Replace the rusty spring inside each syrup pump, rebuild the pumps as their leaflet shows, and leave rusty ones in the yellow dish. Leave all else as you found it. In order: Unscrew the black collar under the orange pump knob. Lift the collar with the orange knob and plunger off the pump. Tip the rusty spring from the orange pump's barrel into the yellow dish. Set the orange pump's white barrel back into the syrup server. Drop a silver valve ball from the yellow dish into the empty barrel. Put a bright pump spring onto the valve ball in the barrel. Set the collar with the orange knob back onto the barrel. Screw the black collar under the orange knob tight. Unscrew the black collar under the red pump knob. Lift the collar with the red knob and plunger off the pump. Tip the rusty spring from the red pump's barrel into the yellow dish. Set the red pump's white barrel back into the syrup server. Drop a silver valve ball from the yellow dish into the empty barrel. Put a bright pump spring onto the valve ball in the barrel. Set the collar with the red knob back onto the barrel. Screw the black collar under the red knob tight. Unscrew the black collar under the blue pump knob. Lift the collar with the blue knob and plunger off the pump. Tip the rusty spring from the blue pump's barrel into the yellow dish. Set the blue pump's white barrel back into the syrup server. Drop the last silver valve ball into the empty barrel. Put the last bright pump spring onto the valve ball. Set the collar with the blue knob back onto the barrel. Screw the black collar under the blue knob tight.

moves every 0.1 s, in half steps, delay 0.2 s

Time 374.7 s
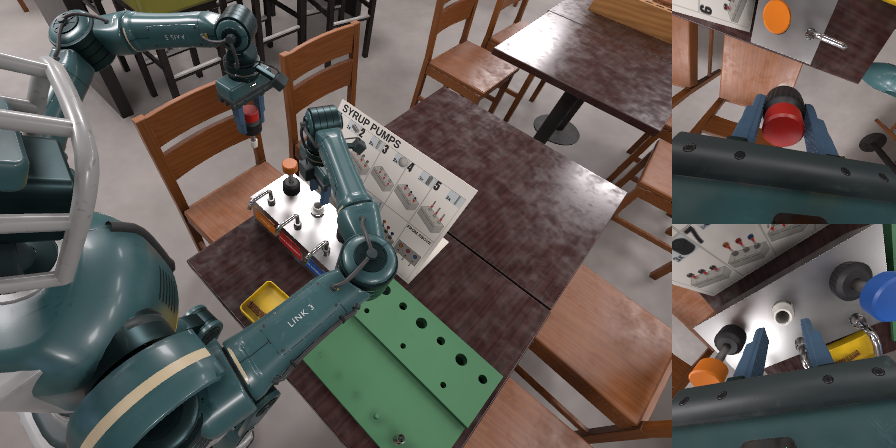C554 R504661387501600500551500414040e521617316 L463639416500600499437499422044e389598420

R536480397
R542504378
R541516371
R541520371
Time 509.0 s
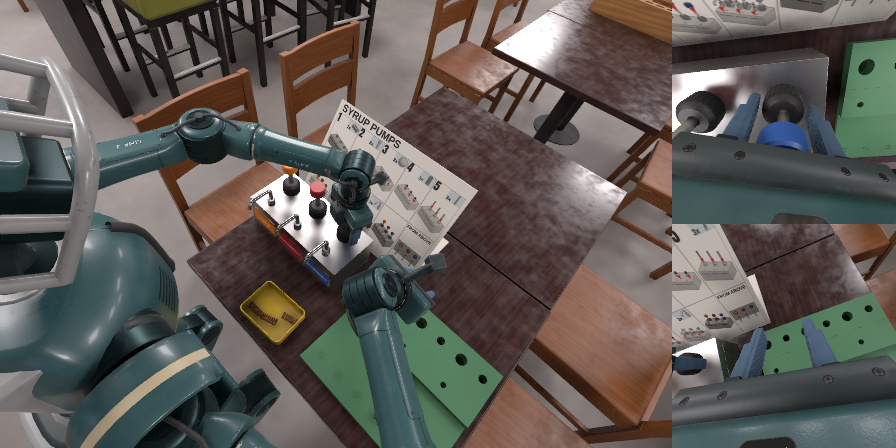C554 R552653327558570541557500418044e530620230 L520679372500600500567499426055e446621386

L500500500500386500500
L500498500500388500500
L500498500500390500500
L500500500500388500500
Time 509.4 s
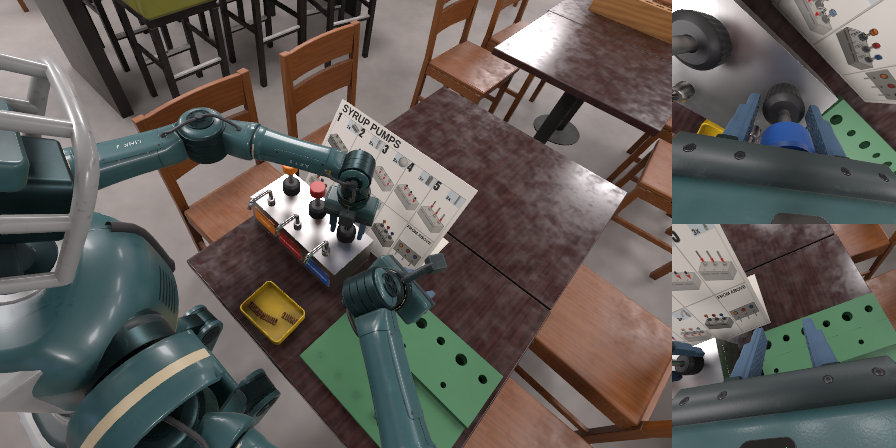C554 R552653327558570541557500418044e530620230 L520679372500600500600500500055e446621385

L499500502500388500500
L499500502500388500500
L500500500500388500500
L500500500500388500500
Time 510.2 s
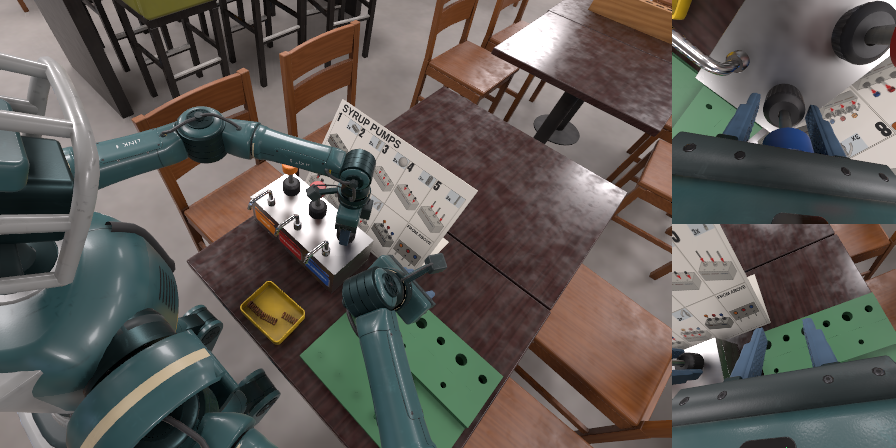C554 R552653327558570541557500418044e530620230 L520679371500600500493500600055e446620385

L500500500500388500500
L500500500502390501500
L500498500502388501500
L500498500500388500500
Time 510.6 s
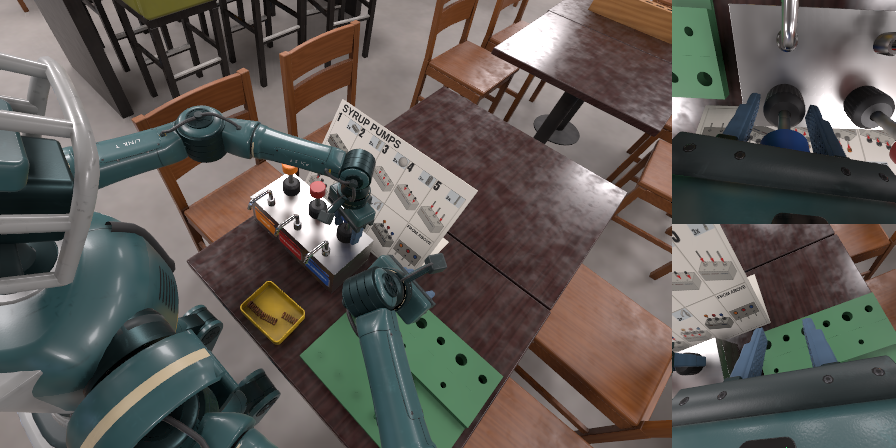C554 R552653327558570541557500418044e530620230 L520679372499600500429499570055e446620385

L500498500500388500500
L500500500500388500500
L499500497500388500500
L498500499500390500500
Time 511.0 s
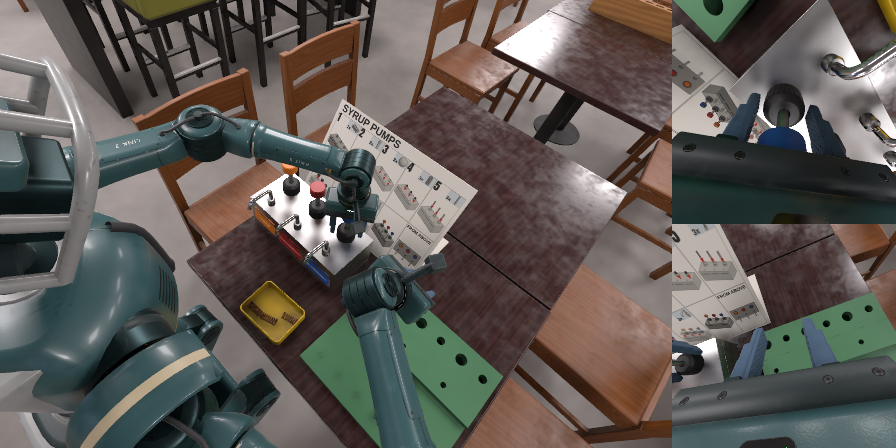C554 R552653327558570541557500418044e530620230 L521679372499600500401499485055e446619385

L500500500500394500500e501488498
L502500501500416500500
L500500500500442500479
L498500499500468500500
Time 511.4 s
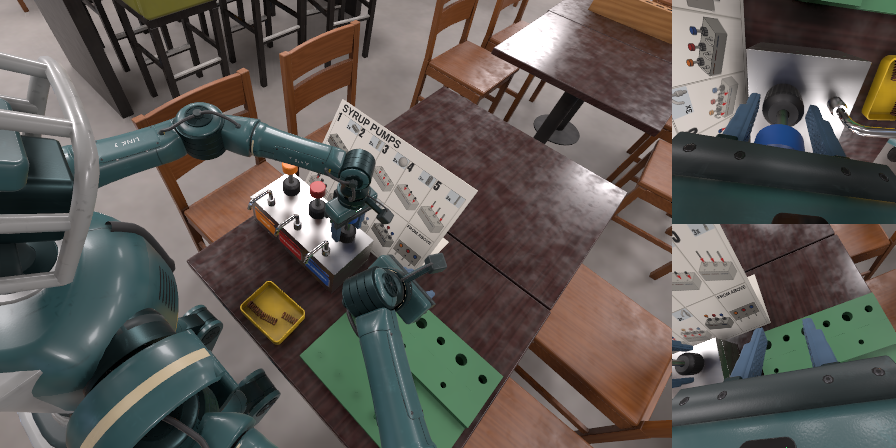C554 R552653327558570541557500418044e530620230 L520679372500600500433499426055e446617385

L500500500500486500500
hold
hold
hold
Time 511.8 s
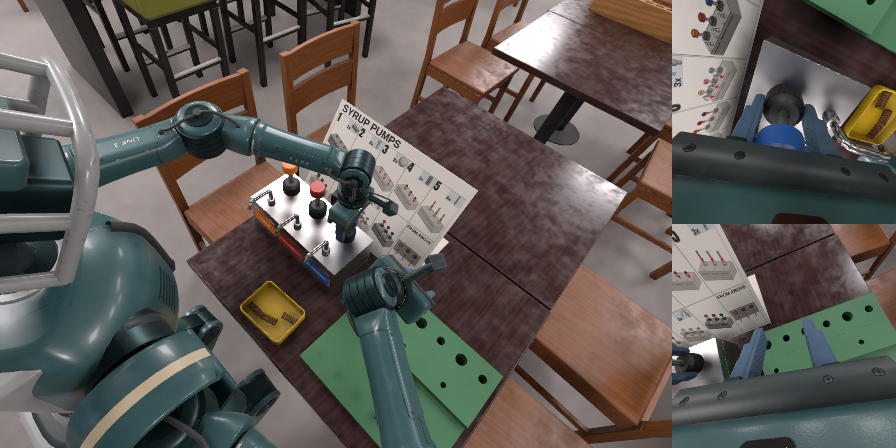C554 R552653327558570541557500418044e530620230 L520679372500600500441500419045e446617385

hold
hold
L497498496
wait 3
L499500497500542500500
L499500497500584500500
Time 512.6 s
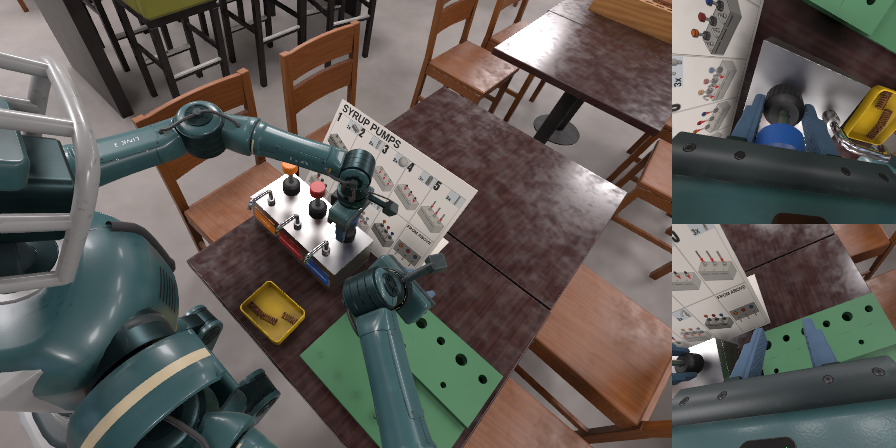C554 R552653327558570541557500418044e530620230 L520679372500600500441500419045e446617385

L499500497500604500500
L499500497500612500500
L499500497500614500500
L499500497500614500500
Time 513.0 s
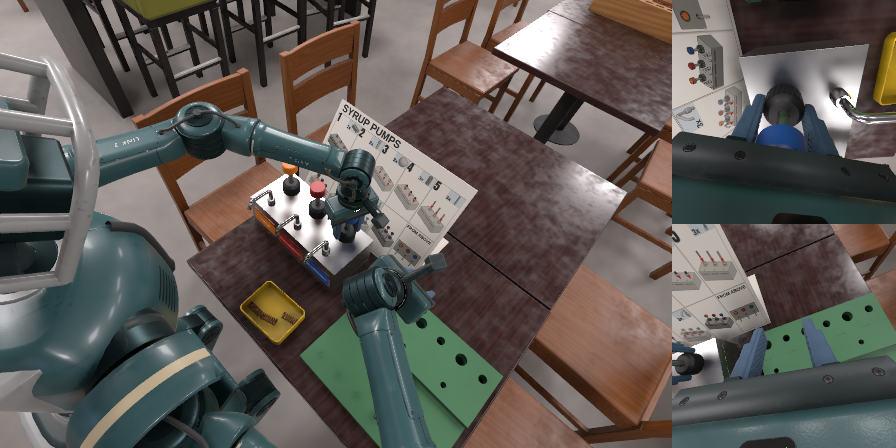C554 R552653327558570541557500418044e530620230 L521679372500600500403500475045e446618385

L499500497500612500500
L499500497500614500500
L499500497500614500500
L499500497500614500500
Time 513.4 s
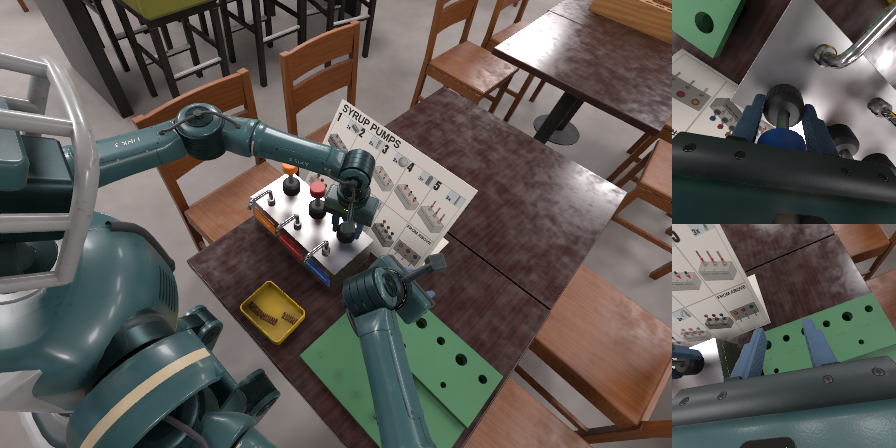C554 R552653327558570541557500418044e530620230 L520679372500600500422500562045e446618386

L499500497500614500500
L499500497500614500500
L499500497500614500500
L499500497500614500500
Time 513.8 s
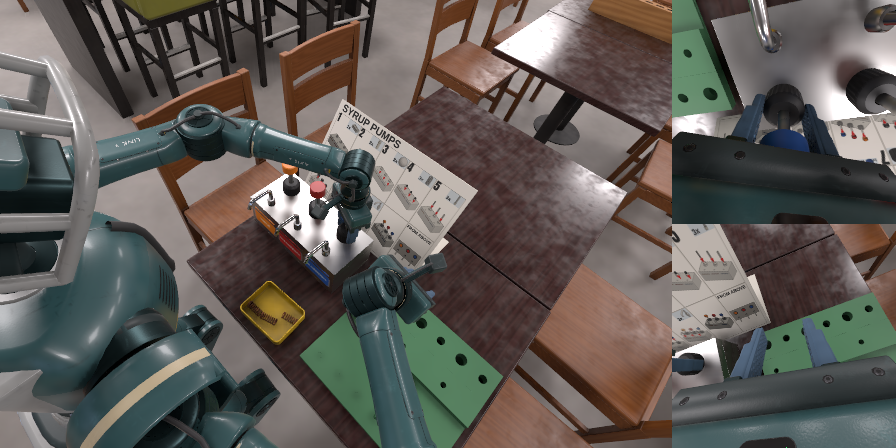C554 R552653327558570541557500418044e530620230 L520679371500600501482499598045e446619386

L499500497500614500500
L499498497500614500500
L499498497500614500500
L499498497500614500500
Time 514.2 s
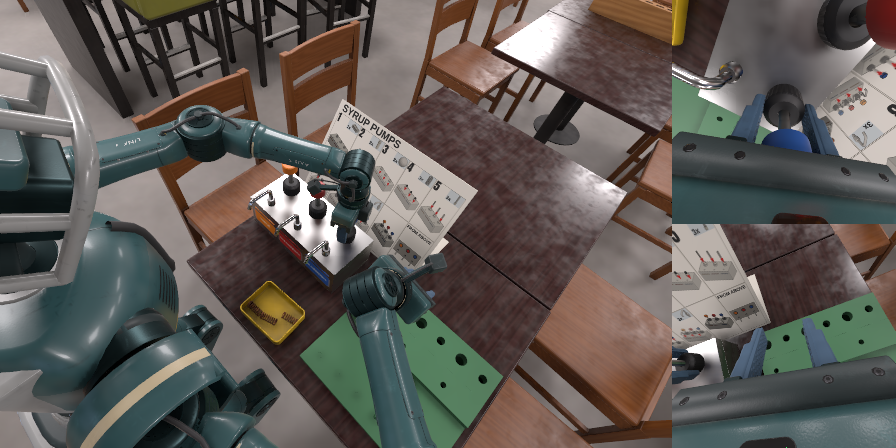C554 R552653327558570541557500418044e530620230 L520679372500600500568499573045e446620386

L500498496500614500500
L498498495500614500500
L498498495500614500500
L498498495500614500500
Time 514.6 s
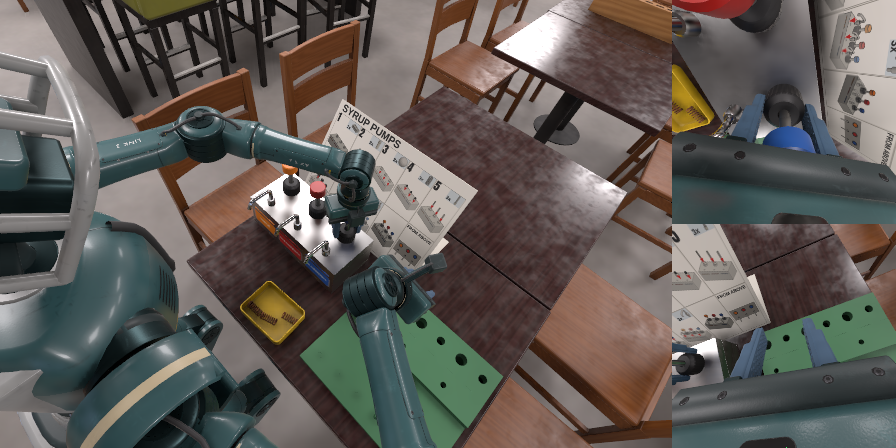C554 R552653327558570541557500418044e530620230 L519679372501600500599499510045e446620386

L498498495500614500500
L497498496500614500500
L497498496500614500500
L499498497500610500500
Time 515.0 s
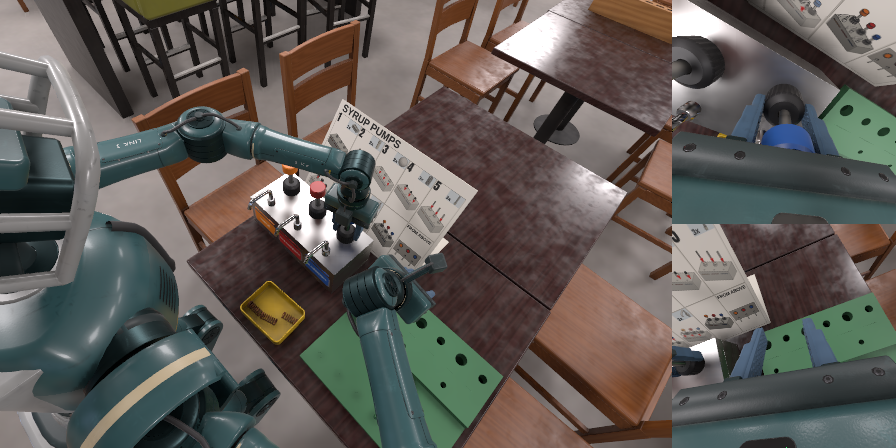C554 R552653327558570541557500418044e530620230 L520679372500600500575500434045e446620386

L499498497500590500500
L499498497500562500514
L499498497500534500510
hold
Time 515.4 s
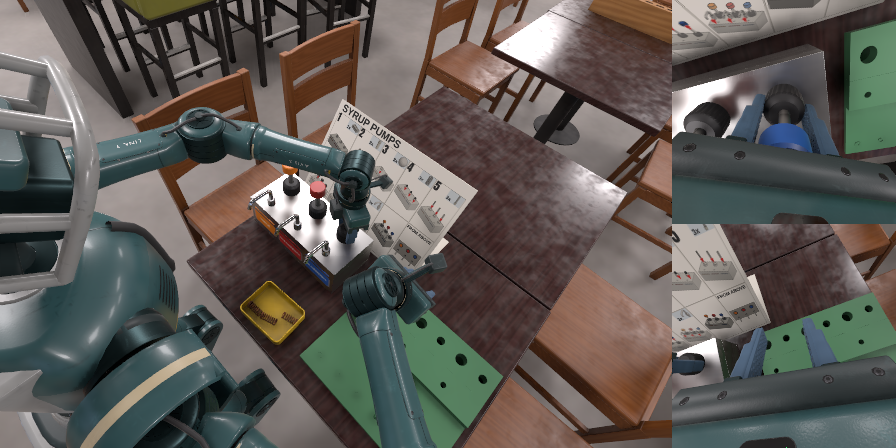C554 R552653327558570541557500418044e530620230 L520679372500600499518499402052e446621386

hold
L500500500500494500500
L500500500500460500500
L498500499500424500500
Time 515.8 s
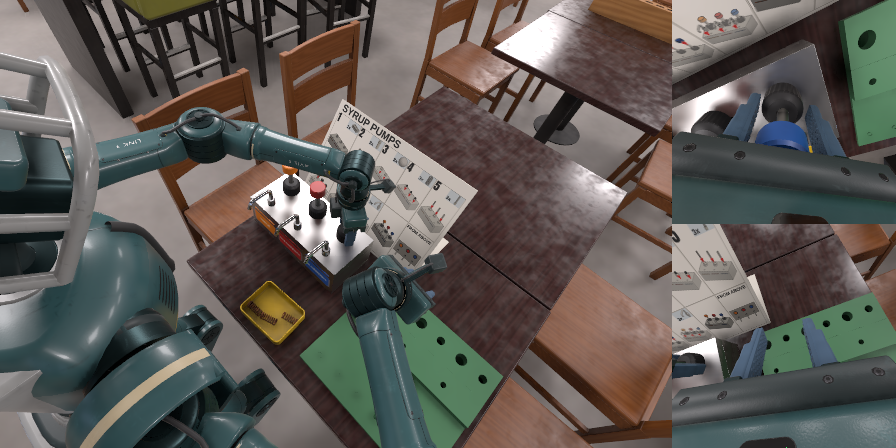C554 R552653327558570541557500418044e530620230 L520679372500600499520499402055e446621386

L500500500500402500500
L500500500500396500500
L500500500500394500500
L500500500500392500500
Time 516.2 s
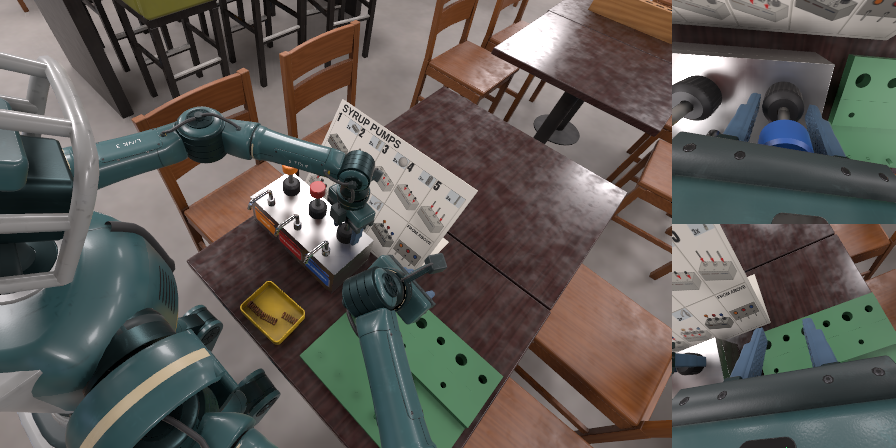C554 R552653327558570541557500418044e530620230 L519679372500600500579500439055e446620386

L500498500500392500500
L500498500500392500500
L500500500500394500500
L500500500500394500500
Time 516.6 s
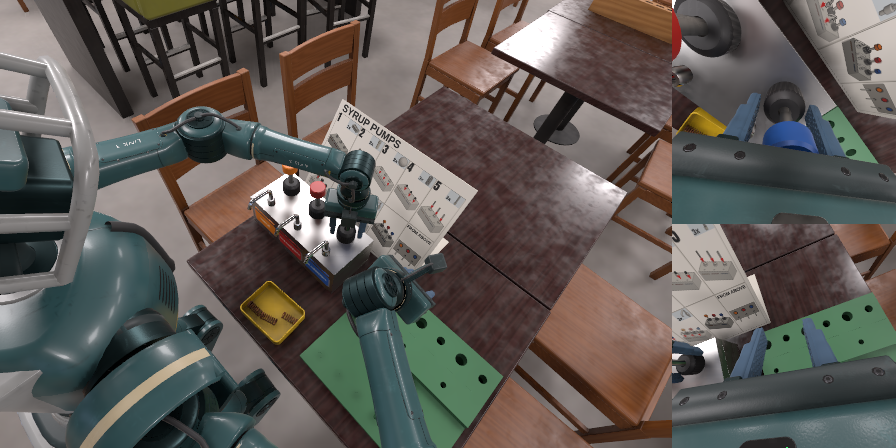C554 R552653327558570541557500418044e530620230 L519679371500600500600500504055e446620385

L500500500500392500500
L500500500500392500500
L500500500500392500500
L500500500501392498500
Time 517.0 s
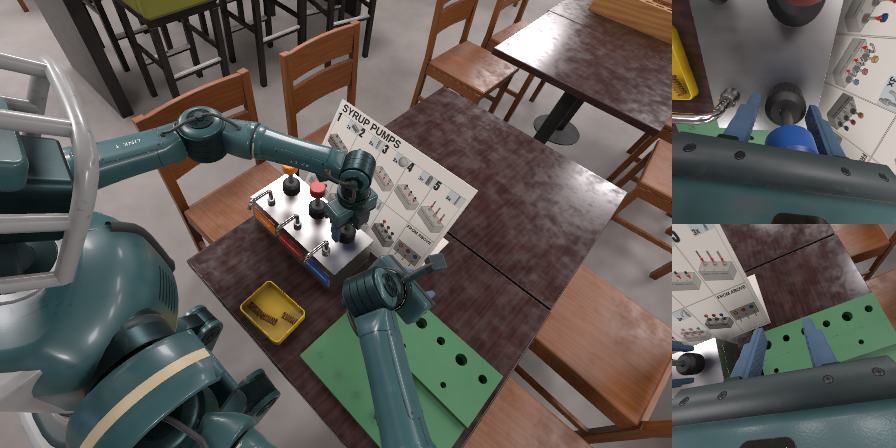C554 R552653327558570541557500418044e530620230 L519679371500600500568500573055e446620385

L500500500501394498500
L499498502500392500500
L500498500500392500500
L500498500500394500500
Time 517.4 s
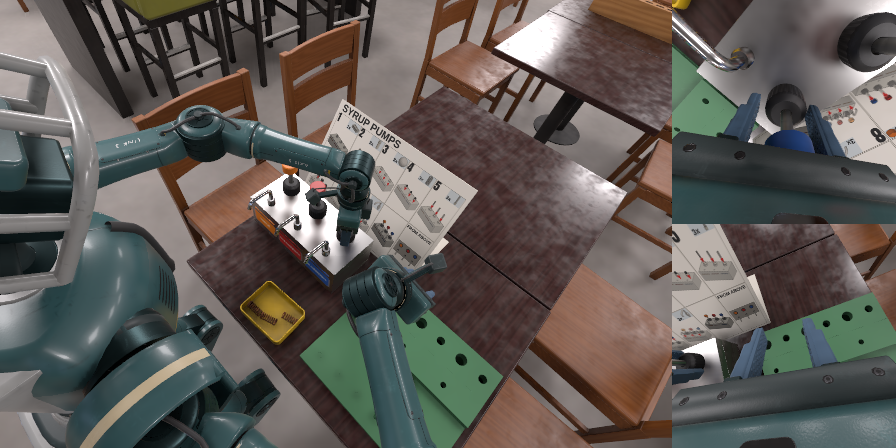C554 R552653327558570541557500418044e530620230 L520679371500600501485499599055e446619386

L501500498500394500500
L500500500500394500500
L500500500500392500500
L500500500500392500500
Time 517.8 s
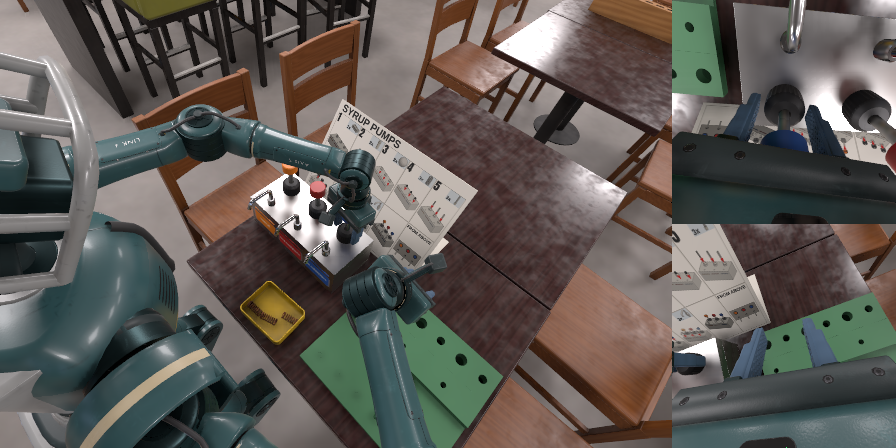C554 R552653327558570541557500418044e530620230 L520679371500600501420499560055e446619385

L500500500500392500500
L500500500500394500500
L502500501500394500500
L502498501500396500500
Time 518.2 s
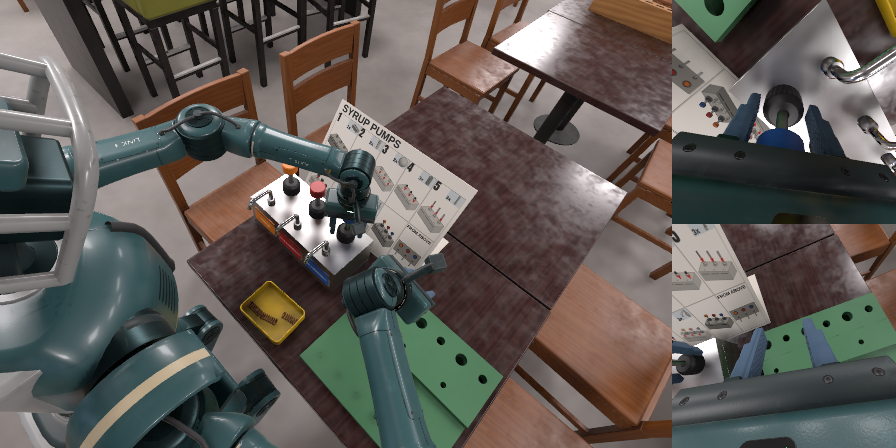C554 R552653327558570541557500418044e530620230 L520679372499600500400499495055e446618385

L500498500500418500500
L498500499500446500479
L500500500500470500500
L500500500500488500500
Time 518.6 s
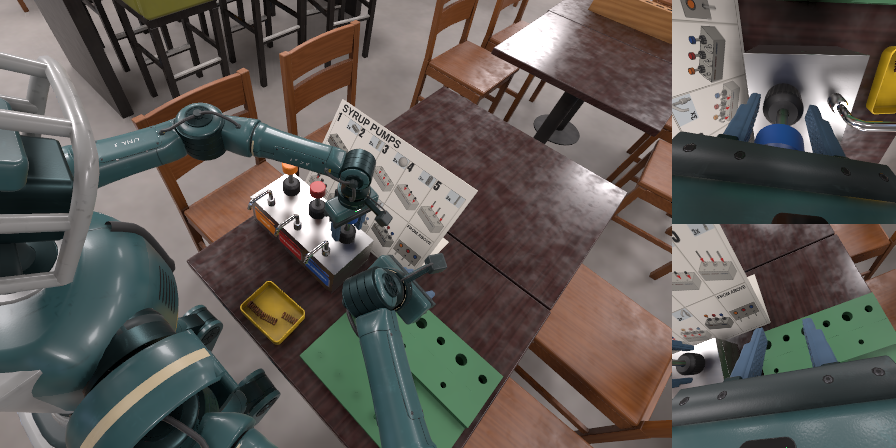C554 R552653327558570541557500418044e530620230 L520679372500600500422500437049e446618385

hold
hold
hold
hold
L498500499500540500500
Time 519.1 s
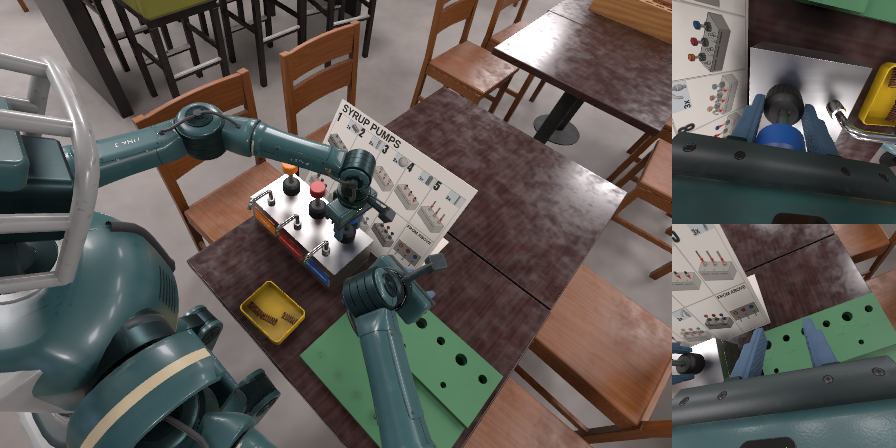C554 R552653327558570541557500418044e530620230 L521679372500600500424500435045e446618385

L499500497500580500500
L499500497500600500500
L498500499500604500500
L498500499500606500500
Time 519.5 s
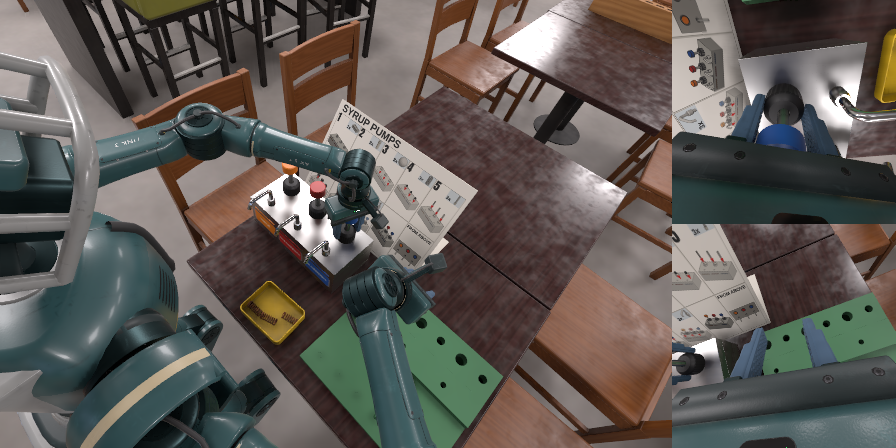C554 R552653327558570541557500418044e530620230 L521679372500600500403500476045e446618385

L499500497500608500500
L501502498500606500500
L501502498500608500500
L501502498500608500500
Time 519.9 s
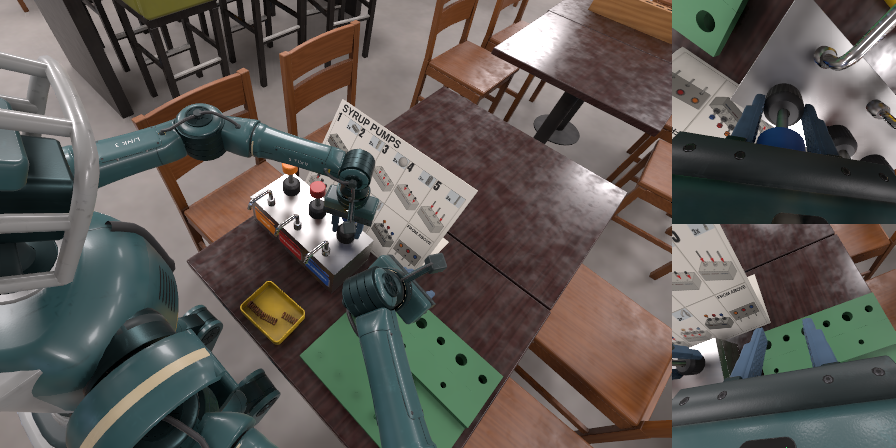C554 R552653327558570541557500418044e530620230 L520679372500600500414500551045e446619386

L501502498500606500500
L501502498500606500500
L502500496500608500500
L502500496500608500500
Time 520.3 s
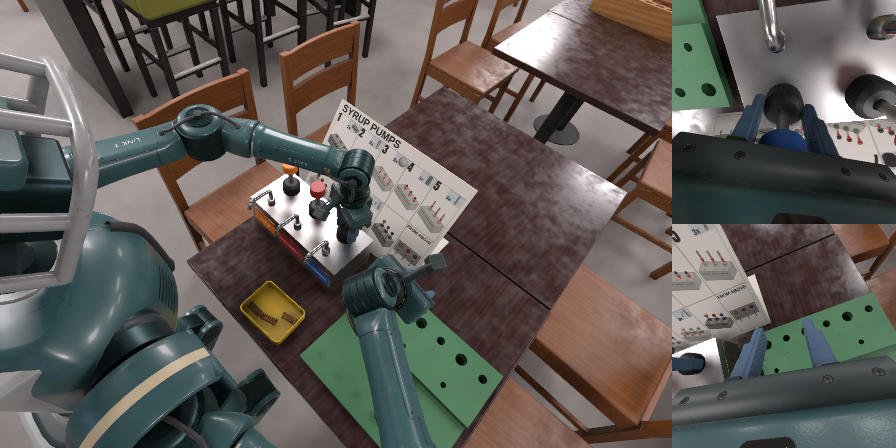C554 R552653327558570541557500418044e530620230 L520679371500600500485500599045e446619386

L502500496500608500500
L502502496500606500500
L502502496500606500500
L502502496500608500500
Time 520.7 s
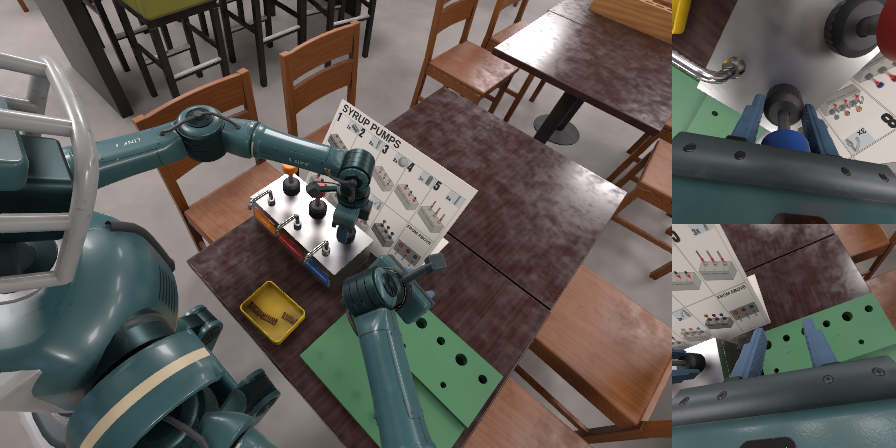C554 R552653327558570541557500418044e530620230 L519679372500600500559500581045e446620386

L502502496500608500500
L502502496500606500500
L500502496500602500500
L500502496500584500500
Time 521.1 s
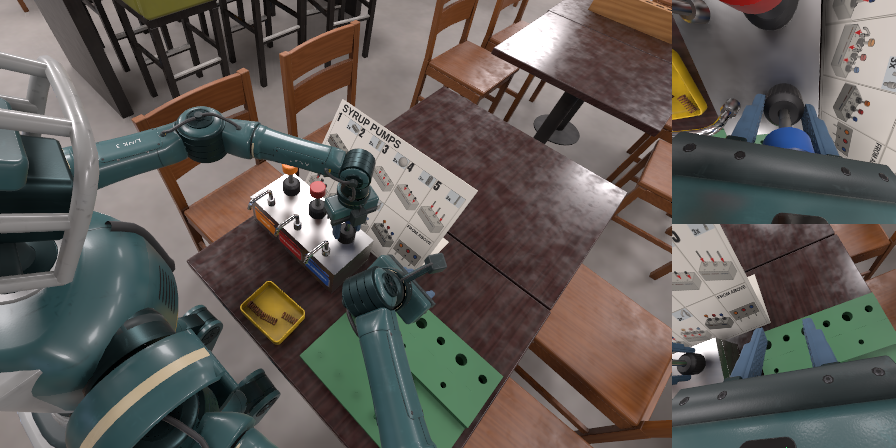C554 R552653327558570541557500418044e530620230 L519679372500600500599500516045e446620385

L501502494500560500500
L501502494500532500500
hold
hold
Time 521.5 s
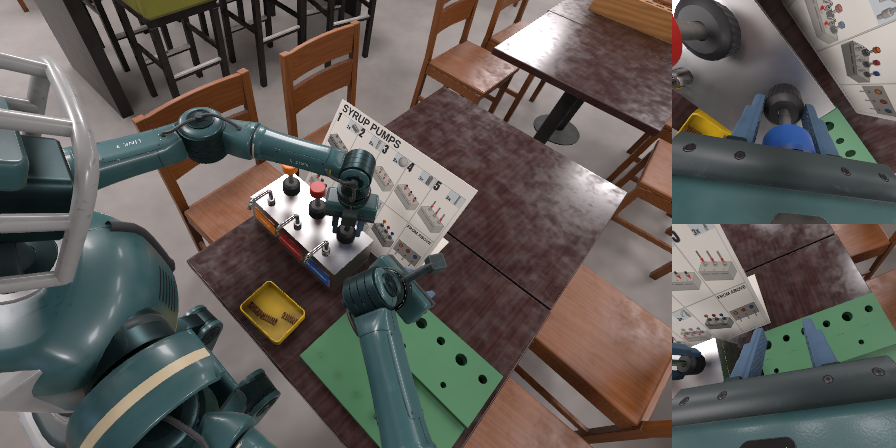C554 R552653327558570541557500418044e530620230 L519679372500600500598500481045e446620385

L500502496498530499500
L498500495498554499500
L499500497500554500500
L502500501500540500500
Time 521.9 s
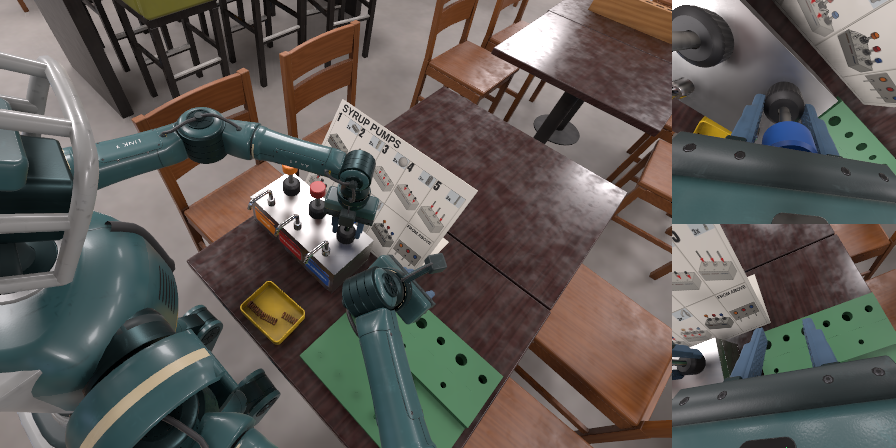C554 R552653327558570541557500418044e530620230 L519679371501600500593499462044e446621386

L504500502500526500500
hold
hold
L502500501501508498515
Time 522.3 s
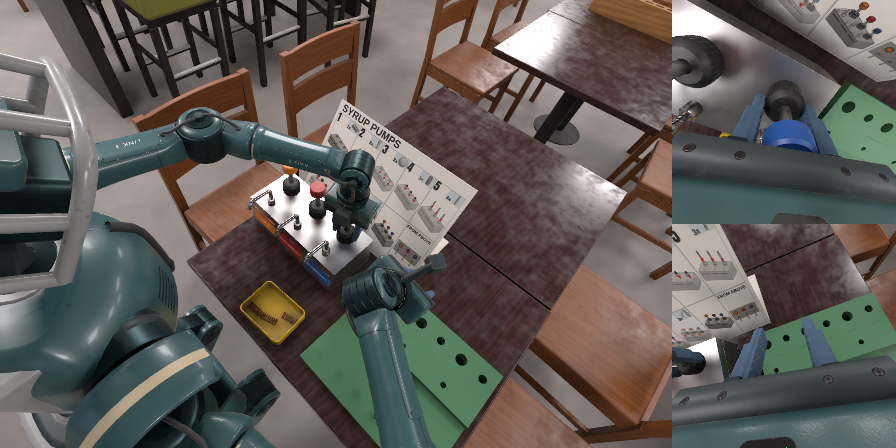C554 R552653327558570541557500418044e530620230 L519679372500600499585500448044e446621385

L502500501501508498512
hold
hold
L500498500500500500524
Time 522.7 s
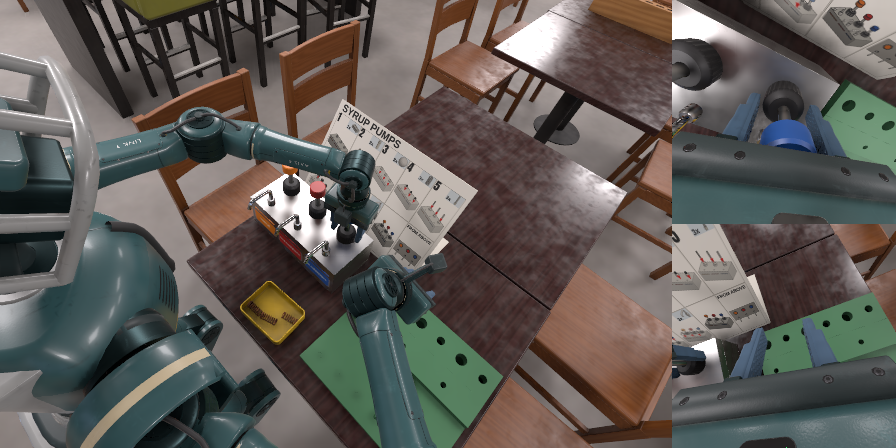C554 R552653327558570541557500418044e530620230 L519679372501600500584499445056e446621386

L500490500
L500478500
L502454501
L502432501
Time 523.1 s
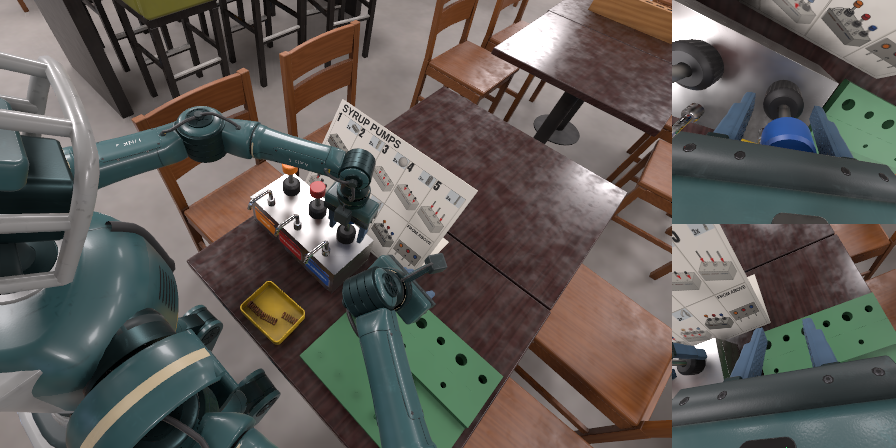C554 R552653327558570541557500418044e530620230 L519676372501600499584499446079e446619386

L501414498
L498408499
L496408500500498500500
L487414498500494500500
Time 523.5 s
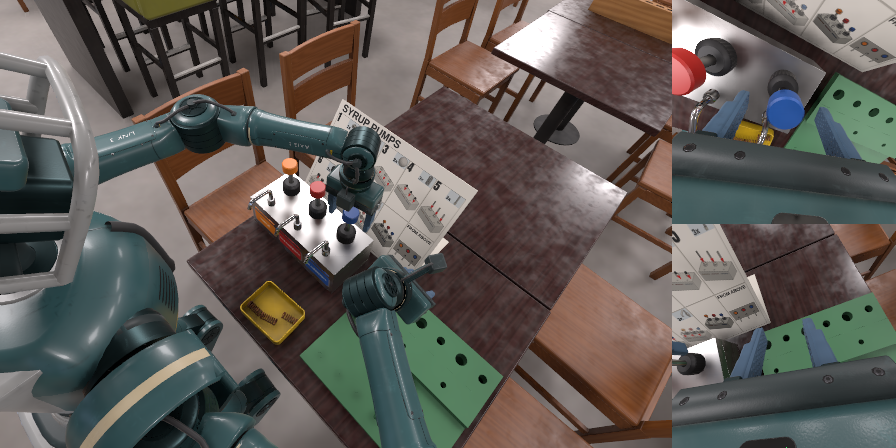C554 R552653327558570541557500418044e530620230 L519657372501600499584499446080e446611385

L469428495500482500500
L448446496499472502500
L434468498499464502500
L428484497500460500500
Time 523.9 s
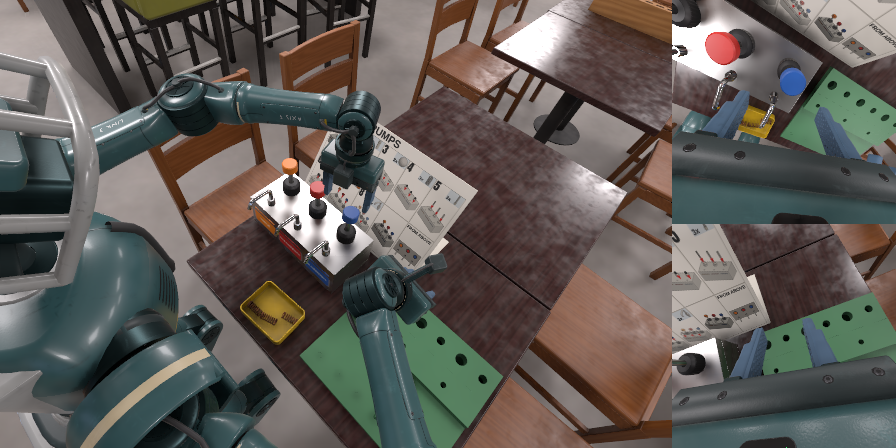C554 R552653327558570541557500418044e530620230 L513644371501600500590499456080e442602389

L433494495500464500500
L446496495499472502500
L465498498499480502500
L479500498499488502500
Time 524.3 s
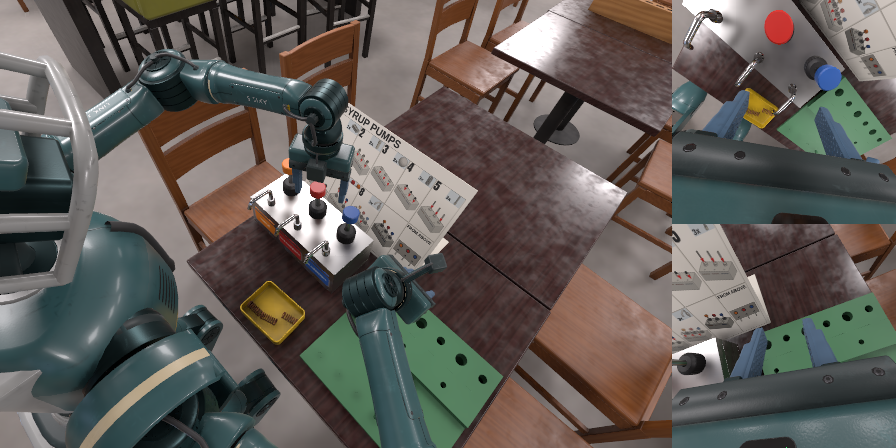C554 R552653327558570541557500418044e530620230 L500642370501600500598499480080e432600399

L489500499499494502500
hold
L500500500
hold
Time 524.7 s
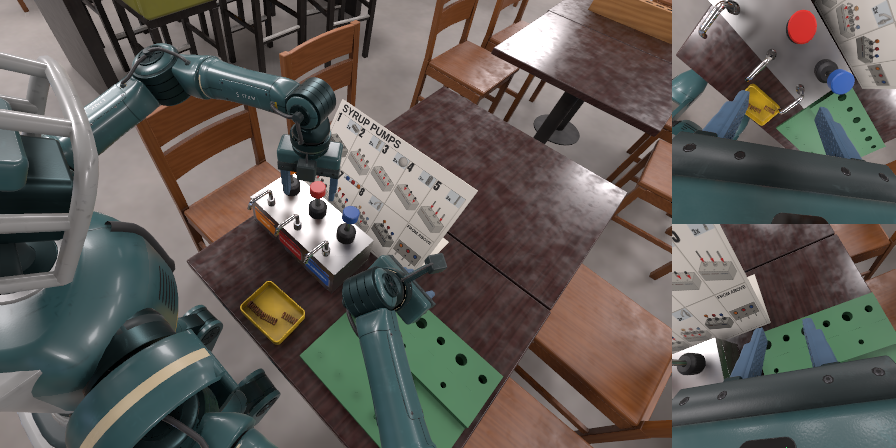C554 R552653327558570541557500418044e530620230 L497642370501600500599499486080e430600401

hold
hold
hold
hold
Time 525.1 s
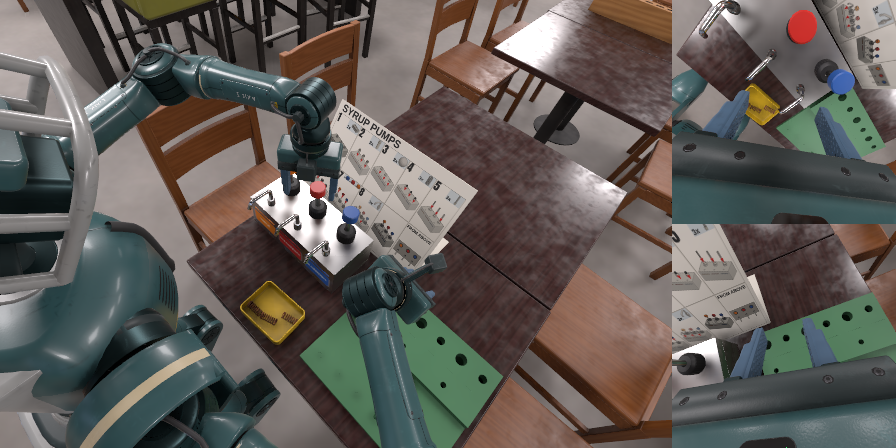C554 R552653327558570541557500418044e530620230 L497642370500600500599500486080e430600401

hold
hold
hold
hold
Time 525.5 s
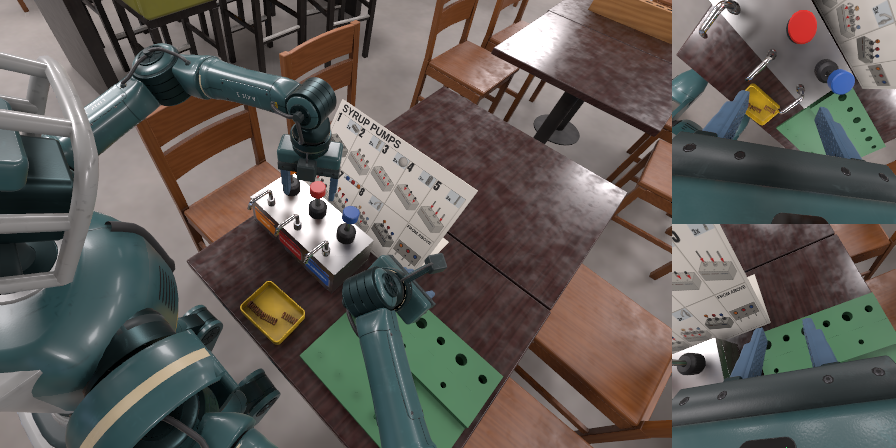C554 R552653327558570541557500418044e530620230 L497642370500600500599500486080e430600401

done
